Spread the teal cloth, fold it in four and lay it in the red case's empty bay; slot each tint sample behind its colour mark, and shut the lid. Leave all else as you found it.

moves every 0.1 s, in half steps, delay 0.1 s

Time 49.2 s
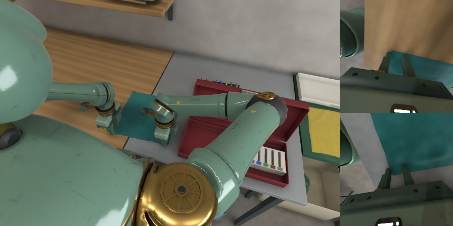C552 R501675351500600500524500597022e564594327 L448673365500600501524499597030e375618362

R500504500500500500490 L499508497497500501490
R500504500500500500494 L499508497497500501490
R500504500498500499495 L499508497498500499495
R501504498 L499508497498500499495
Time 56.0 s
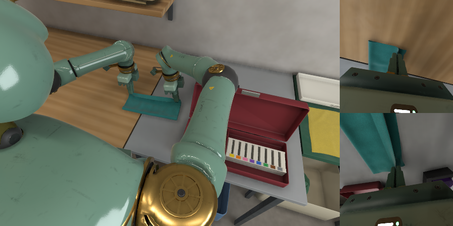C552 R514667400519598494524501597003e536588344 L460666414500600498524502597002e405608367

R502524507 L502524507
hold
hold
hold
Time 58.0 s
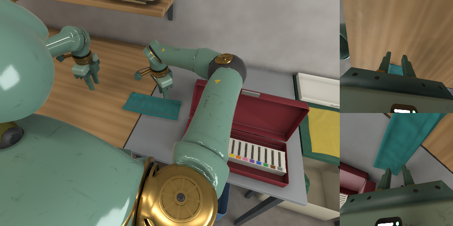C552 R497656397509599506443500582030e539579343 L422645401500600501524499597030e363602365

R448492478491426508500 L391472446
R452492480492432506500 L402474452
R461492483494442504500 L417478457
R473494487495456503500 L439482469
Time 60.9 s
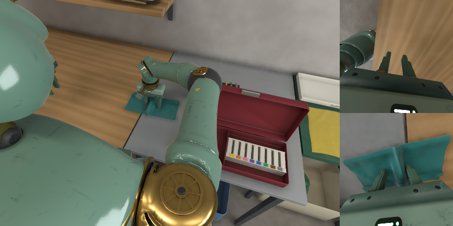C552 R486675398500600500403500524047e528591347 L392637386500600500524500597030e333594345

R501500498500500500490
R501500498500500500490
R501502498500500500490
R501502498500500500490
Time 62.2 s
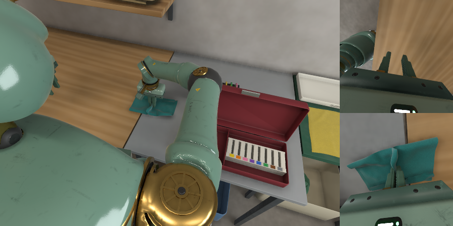C552 R486675398500600500403500524004e528591347 L392637386500600500524500597030e333594345

hold
hold
hold
R501470498
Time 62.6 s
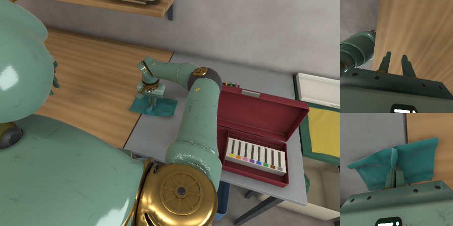C552 R486675398500600500403500524003e528591347 L392637386500600500524500597030e333593345

R501436498
R501412498e515452499
R500404494
R508406482498502499500
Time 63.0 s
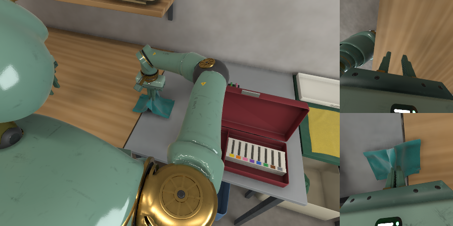C552 R486660398500600501403500524003e531584346 L392637386500600500524500597030e333593345

R518414464499502502500
R536428438501502504500
R548436413500504506500
R555442398498506506500
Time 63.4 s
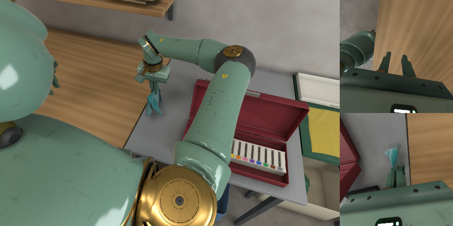C552 R491643388498600502403497525003e542572341 L392637386500600500524500597030e333593345

R556446397498504506500
R552452403498504506500
R545460416498504506500
R534470438499504504500
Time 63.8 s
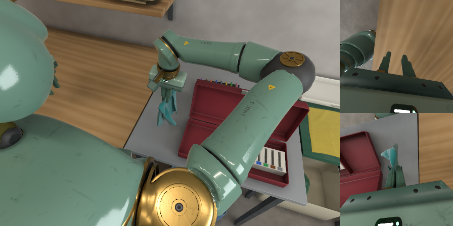C552 R503632367493600503404493529003e562565326 L392637386500600500524500597030e333593345

R522480459499502502500
R511490479
R503496491
R501498496
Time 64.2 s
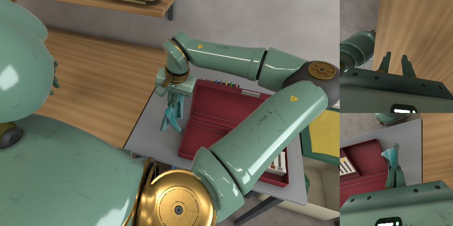C552 R507628360492600503405492530003e570564317 L392637386500600500524500597030e333593345

hold
hold
hold
hold
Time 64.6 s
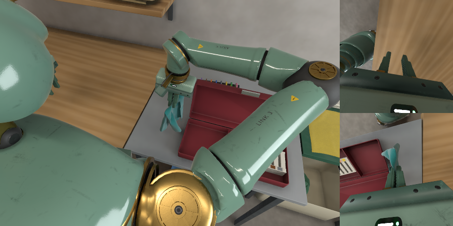C552 R507628359492600503405492530003e570563316 L392637386500600500524500597030e333593345

hold
hold
hold
hold
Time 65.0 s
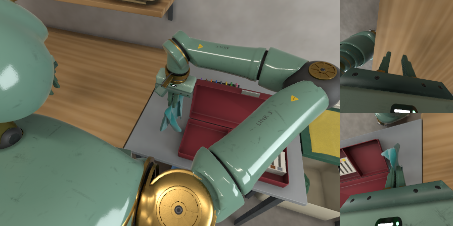C552 R507628359492600503405492530003e570563316 L392637386500600500524500597030e333593345

hold
hold
hold
hold
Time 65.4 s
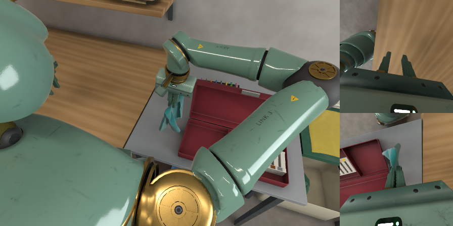C552 R507628359492600503405492530003e570563316 L392637386500600500524500597030e333593345

hold
hold
R494526498501500503500
R491556497501500504500
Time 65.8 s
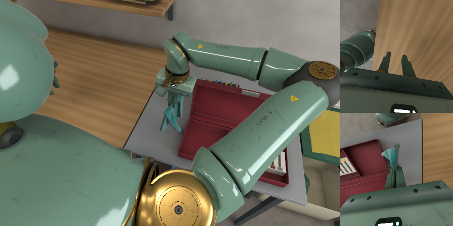C552 R507629360492600503405491530003e570563316 L392637386500600500524500597030e333593345

R491578495503500505500
R498588493503500505500
R519572487502500507500
R544546483504500508500
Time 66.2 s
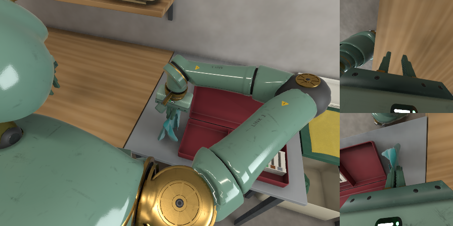C552 R506646358489599503405488530003e571572318 L392637386500600500524500597030e333593345

R563530477504500508500
R572524474502500507500
R574524474502502507500
R573526476502502507500
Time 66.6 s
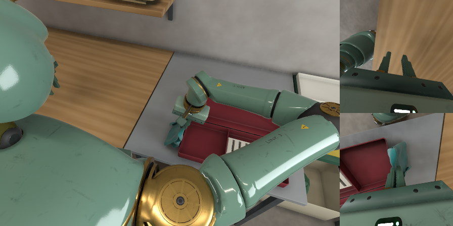C552 R521653353483598505406482529003e580578305 L392637386500600500524500597030e333593345

R571528478502500507500
R568530479503500505500
R559530482501500504500
R547530484501500503500
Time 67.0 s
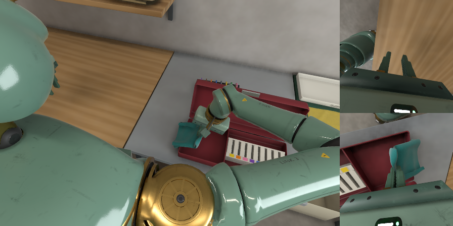C552 R536659349478597507407477529003e586583289 L392637386500600500524500597030e333593345

R541532486
R536534487500500500500
R531530489
R524524491
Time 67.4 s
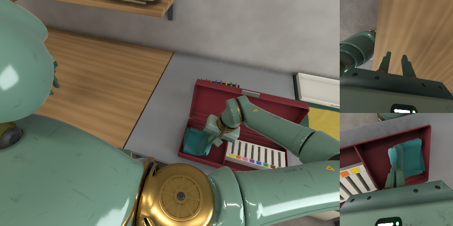C552 R545667346477597507407476529003e587585282 L392637386500600500524500597030e333593345

R515514494
hold
hold
hold
R498500499500500500514
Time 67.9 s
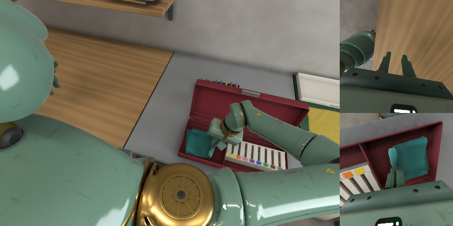C552 R547670345477597507407476529003e587586281 L392637386500600500524500597030e333593345

R498500499500500500512
hold
R500498500
R503492499
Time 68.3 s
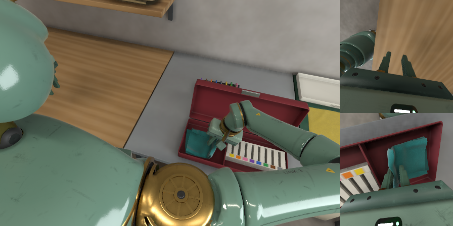C552 R547670345477597507407476529017e587586281 L392637386500600500524500597030e333593345

R508472496
R512448496
R512432496
R509426497500504500500
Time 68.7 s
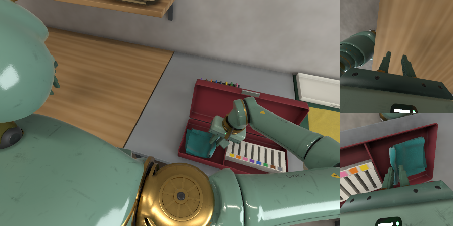C552 R549664345477597507407476529015e588585278 L392637386500600500524500597030e333593345

R504412512496518501500
R497402528493534502500
R491406546489554501500e497466539
R487412557487568502500
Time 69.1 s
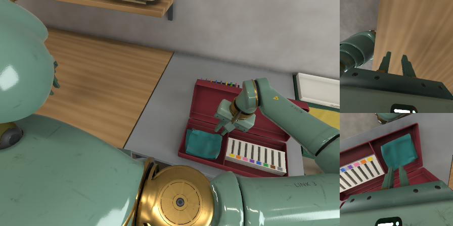C552 R550645347478597508412476542015e588582276 L392637386500600500524500597030e333593345

R486414561488572504500
R485416563489574507500
R485422563489572509500
R486432565491572508500
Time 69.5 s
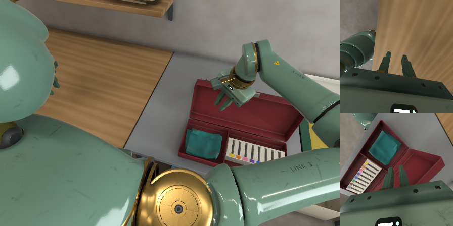C552 R547626360480597510448480583015e586574288 L392637386500600500524500597030e333594345

R490452573492572506500
R495474578494574506500
R499496584494574504500
R502510587494574504500e465492566
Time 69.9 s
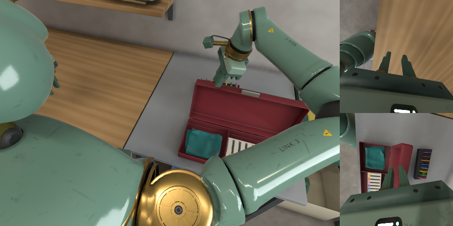C552 R545615376482597514501486599015e580569301 L392637386500600500524500597030e333594345

R502520587496574505500
R502528583498574506500
R499542578499574508500
R498552575501574509500
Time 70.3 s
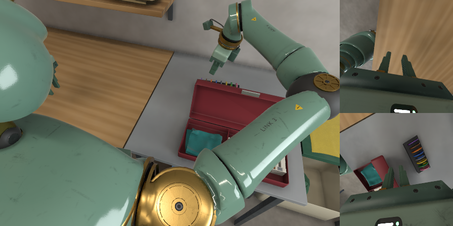C552 R545619395487598518555492583015e572569316 L392637386500600500524500597030e333593345

R500562570502574507500
R498568567504574506500
R498572567507574504500
R499570565507572504500
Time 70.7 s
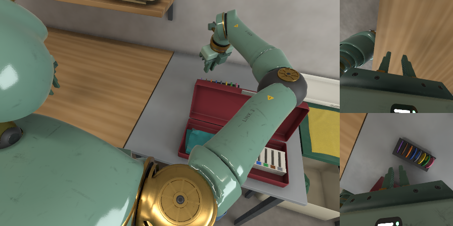C552 R544632411493597524591497541015e563576327 L392637386500600500524500597030e333593345

R499564559509566505500
R500556551508558503500
R500540536506542500500
R501526522504526499500
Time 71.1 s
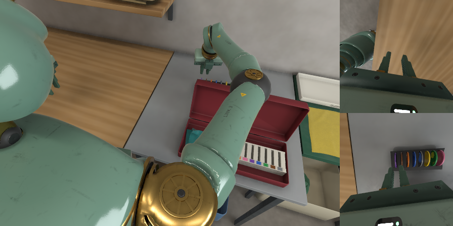C552 R544646424502596529600500491015e552585337 L392637386500600500524500597030e333593345

R502514511504514499500
hold
hold
hold
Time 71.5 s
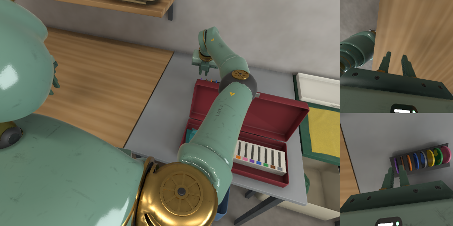C552 R544650427506595530598501478015e548588339 L392637386500600500524500597030e333593345

hold
R500518500
R498538499
R496548501
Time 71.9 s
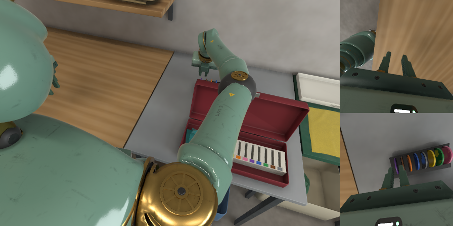C552 R544652427506595530598500478015e547588339 L392637386500600500524500597030e333593345

R496548501500498500500
R498540499
R498528499
R499514497
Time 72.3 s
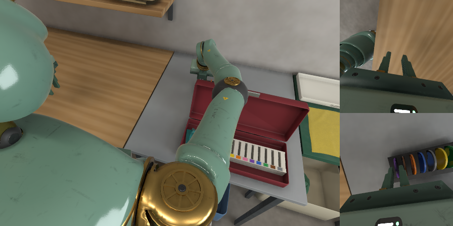C552 R543662428506595530598500479015e545594340 L392637386500600500524500597030e333593345

hold
hold
R500498500500500500485
hold
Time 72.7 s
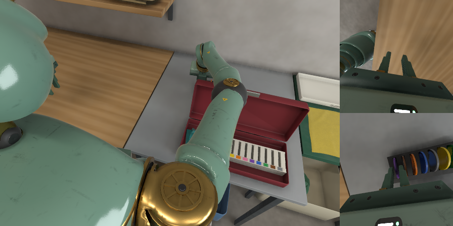C552 R543663427506595530598500479015e544595340 L392637386500600500524500597030e333593345

hold
hold
R501486498
R501464498
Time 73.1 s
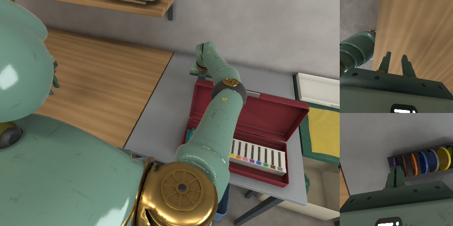C552 R543663427506595530598500479003e544595340 L392637386500600500524500597030e333593345

R501440498
R499420497
R506408483498500499500
R520406454498502499500
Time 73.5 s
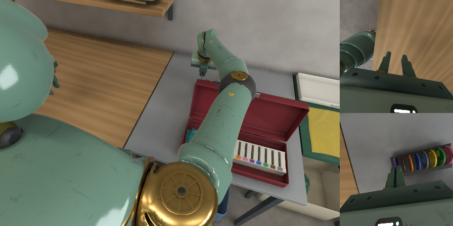C552 R543649427506595531598500479003e547588339 L392637386500600500524500597030e333593345

R533408427498504499500
R541412408496504501500
R545414399494504500500
R545418397493504502500
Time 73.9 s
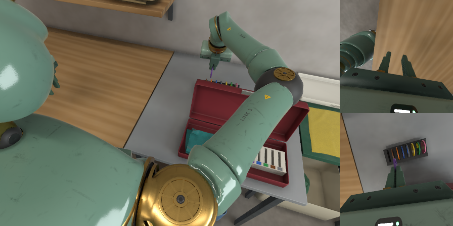C552 R551629411508595530597499477003e563576327 L392637386500600500524500597030e333593345

R546418395495504503500
R546420395496504501500
R542430389493504502500
R536448381488502504500
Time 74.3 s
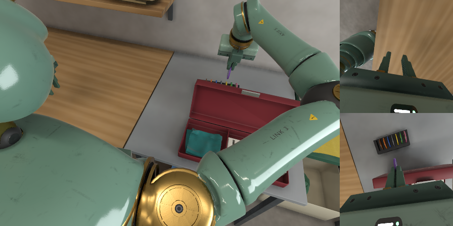C552 R561611389508596527597499474003e577567308 L392637386500600500524500597030e333593345

R531478376487500506500
R530508375487500506500
R532542386488502504500
R536574400
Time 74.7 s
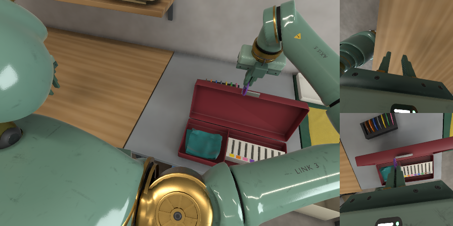C552 R567608362505598520596501473003e585569286 L392637386500600500524500597030e333593345

R537592409498502499500
R538600412498504499500
R537598415498504499500
R534588425e485548413
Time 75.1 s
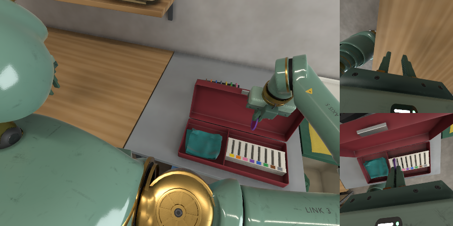C552 R576629342505598518596501471003e588582265 L392637386500600500524500597030e333593345

R527572439501502498500e483540431
R519548458e486526453
R511528474e491512476
R506512489e496506492
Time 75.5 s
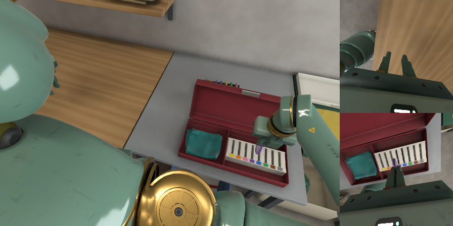C552 R581643331506598518595500470003e585590249 L392637386500600500524500597030e333593345

hold
hold
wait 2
R504520512
R509540524
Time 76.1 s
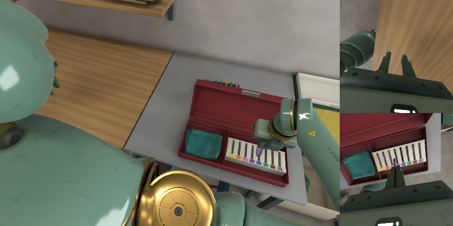C552 R582643330506598518595500470003e584591248 L392637386500600500524500597030e333594345

R510546527
R508544522
R504544512
R501542504
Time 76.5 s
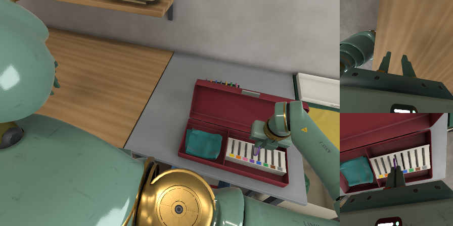C552 R583653335506598518595500470003e586589254 L392637386500600500524500597030e333594345

R500538500
R500532500
R500516500
hold
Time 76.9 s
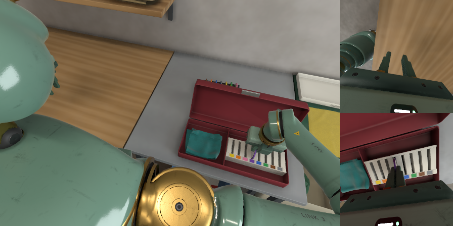C552 R584662336506598518595500470003e587588257 L392637386500600500524500597030e333594345

hold
R499500497500500500515
R499500497500500500512
hold
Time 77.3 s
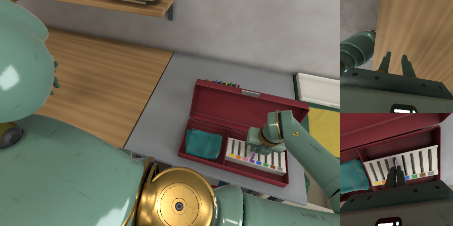C552 R584662336506598518595500470018e587588256 L392637386500600500524500597030e333594345

hold
R500484500
R500456500
R497432508
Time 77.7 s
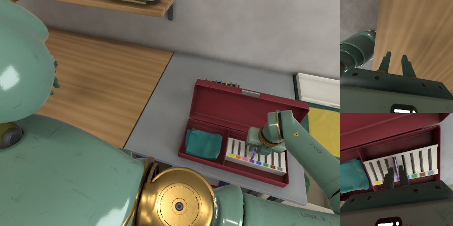C552 R584661336506598518595500470015e587588256 L392637386500600500524500597030e333594345

R492420518498498499500
R485414539
R474408563497496501500
R468406576495496503500
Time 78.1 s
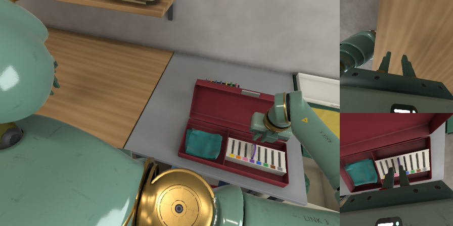C552 R582644340506598518596499471015e587586259 L392637386500600500524500597030e333594345

R466402581496496501500
R465410585498494499500e491442596 Le500498500
R465424590500494500500
R465450598503496499500
